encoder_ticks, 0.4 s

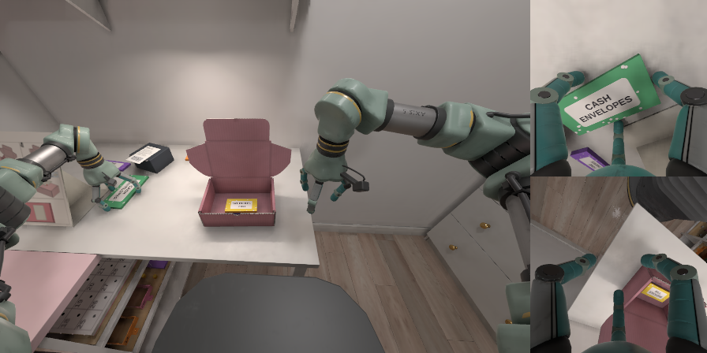R joints 101 32 -85 113 -118 119 128, 434 -119 160, 0 -1 -100, -6 100 -1, 72, tips 0 -45 147, 38 23 147, -38 22 147. L joints 81 56 -82 48 -127 106 135, 541 576 16, 0 0 -100, -100 5 0, 107, tips 0 61 147, 53 -31 147, -53 -31 147. Torso joints 255. Base. Camera 110 6 518, 74 3 -67, 5 -100 0
3194,2417,1076,3330,706,3397,3501,72,0,-45,147,38,23,147,-38,22,147,2975,2687,1113,2592,598,3248,3586,107,0,61,147,53,-31,147,-53,-31,147,255,0,0,2048

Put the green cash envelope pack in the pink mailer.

3194,2417,1076,3330,706,3397,3501,73,0,-44,147,38,23,147,-38,22,147,2975,2688,1113,2593,598,3248,3586,96,0,54,147,49,-29,147,-49,-28,147,255,0,0,2048
